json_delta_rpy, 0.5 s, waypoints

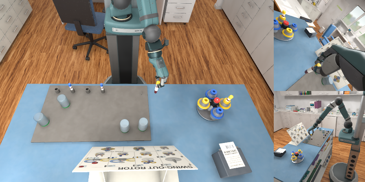R 550 199 224, 2 -2 -100, 92 38 2, 9, tips 16 34 124, 22 56 125, 4 60 125. Base. Camera 1039 51 862, -56 5 -83, 2 100 4

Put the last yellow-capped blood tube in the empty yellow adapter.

{"arm": {"position": {"x": 25.8, "y": 199.2, "z": 4.2}, "rotation": {"roll": 0.6, "pitch": -0.7, "yaw": 15.8}, "grip": 0.00, "thumb": {"thumb_x": 1.2, "thumb_y": 9.9, "thumb_z": -3.0}, "index": {"index_x": -0.7, "index_y": -5.9, "index_z": -2.0}, "middle": {"middle_x": 0.4, "middle_y": -4.7, "middle_z": -1.9}}}
